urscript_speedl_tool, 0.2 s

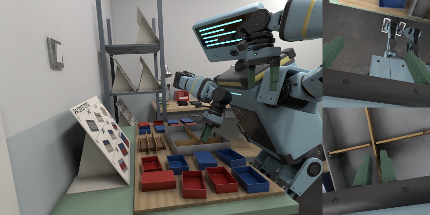R 181 290 834, -41 91 -4, -13 -1 99, 15. L 340 48 645, 0 100 0, -9 0 100, 110. Base. Camera 344, -1 16 99, 100 5 0

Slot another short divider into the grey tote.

speedl(in_tool([0.041, 0.001, -0.080, 0.01, 0.00, -0.02]), a=5) # right
rq_move(214) # right
speedl(in_tool([0.000, 0.000, 0.000, 0.00, 0.00, 0.00]), a=5) # left
rq_move(0) # left
set_base([0.000, 0.000, 0.00])
